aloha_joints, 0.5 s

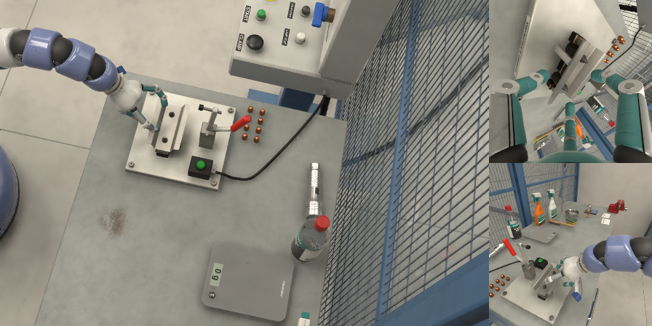R joints -6 9 -29 24 -61 -27 0, 828 70 109, 63 -1 -77, 77 0 63, 71, tips 0 -45 146, 38 22 147, -37 20 147. Torso joints 657. Camera 1050 -750 1769, 2 41 -91, 98 19 11
[-0.101, 0.157, -0.509, 0.418, -1.072, -0.468, 0.005, 0.50, 0.000, -0.045, 0.146, 0.038, 0.022, 0.147, -0.037, 0.020, 0.147, 0.657]

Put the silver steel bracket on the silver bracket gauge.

[-0.303, 0.162, -0.511, 0.499, -1.179, -0.517, -0.121, 0.52, 0.000, -0.045, 0.146, 0.039, 0.022, 0.147, -0.039, 0.022, 0.147, 0.654]
